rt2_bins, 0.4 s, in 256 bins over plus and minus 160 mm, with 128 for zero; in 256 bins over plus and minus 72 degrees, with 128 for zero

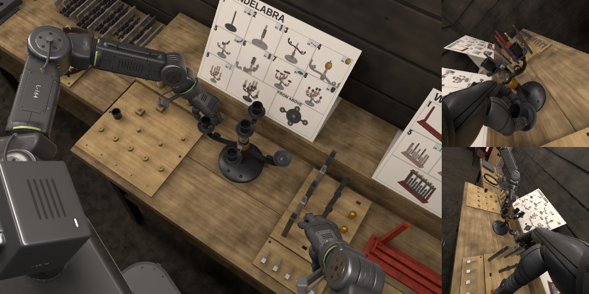R 470 -226 324, 0 0 -100, 44 90 0, 81, tips 13 -10 103, 18 89 104, 3 89 105, -11 90 102, -24 88 86. L 529 233 153, -1 3 -100, -50 87 3, 21, tips 15 -23 104, 21 -57 105, 5 -58 105, -8 -33 50, -18 -34 45. Base. Camera 188 -289 1190, 28 37 -89, 80 -59 1

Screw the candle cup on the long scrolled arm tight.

0 129 128 128 128 128 128 0 128 128 128 128 128 128 128 128 128 128 128 128 128 128 128 128 128 128 127 128 69 230 128 146 135 129 118 131 128 118 131 128 128 129 128 128 129 128 128 128
